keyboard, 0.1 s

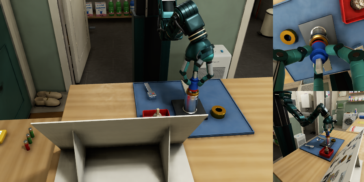R 213 502 764, 0 100 0, -74 0 67, 29, tips 0 -22 152, 20 12 152, -21 12 152. Base. Camera 1546, 0 58 81, 100 0 0

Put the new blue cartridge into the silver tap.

> f4 x15
